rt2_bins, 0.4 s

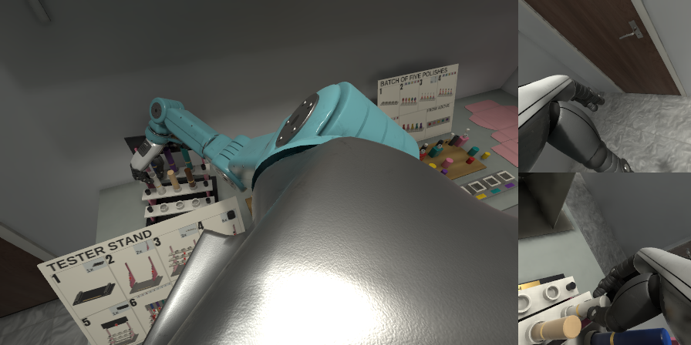R 507 -414 176, 11 -7 -99, 51 86 -1, 11, tips 16 33 124, 22 60 125, 4 60 125. L 443 235 552, 0 0 -100, -100 0 0, 96, tips 15 12 123, 21 -106 124, 4 -106 125. Base. Head -71 50. Camera 47 -73 750, 21 -61 -76, -95 -32 0

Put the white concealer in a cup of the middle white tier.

0 128 128 128 128 128 128 216 126 115 132 129 138 131 128 134 130 128 128 128 128 128 128 0 128 128 128 128 128 128 128 128 128 128 128 128 128 128
